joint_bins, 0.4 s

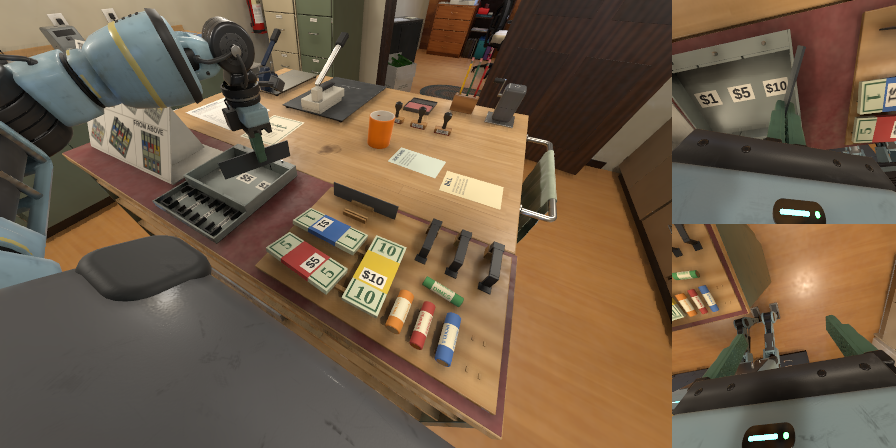R joints 26 127 37 126 137 -90 49, 322 -288 257, 0 0 -100, 0 -100 0, 110. L joints 140 68 -104 94 -81 95 3, 501 443 106, 0 -1 -100, -39 -92 0, 2. Torso joints 380. Base. Head 32 49. Camera 190 41 400, 56 35 -75, 52 -85 0

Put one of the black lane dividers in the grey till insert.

128 128 128 128 128 128 128 255 127 139 130 109 122 133 145 1 128 128 128 128 128 128
